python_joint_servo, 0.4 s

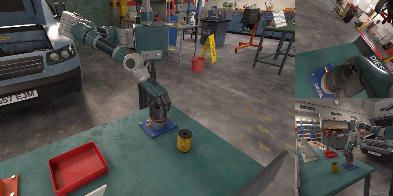R joints 116 37 -127 110 -87 29 -163, 518 -13 114, 0 -1 -100, 57 82 0, 73, tips 14 4 126, 21 92 125, 4 91 125, -12 88 121, -28 90 109. Torso joints 679. Base. Camera 1160 -119 531, -86 8 -50, 11 99 -3
arm.servo_j([2.032, 0.641, -2.214, 1.926, -1.524, 0.501, -2.849])
arm.gripper.move(0.073)
arm.move_thumb(0.014, 0.004, 0.126)
arm.move_index(0.021, 0.092, 0.125)
arm.move_middle(0.004, 0.091, 0.125)
arm.move_ring(-0.012, 0.088, 0.121)
arm.move_little(-0.028, 0.090, 0.109)
torso.move(0.679)
base.move(0.000, 0.000, 0.000)

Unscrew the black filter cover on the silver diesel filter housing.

arm.servo_j([2.018, 0.654, -2.181, 1.934, -1.565, 0.532, -2.795])
arm.gripper.move(0.060)
arm.move_thumb(0.015, 0.004, 0.126)
arm.move_middle(0.004, 0.092, 0.125)
torso.move(0.681)
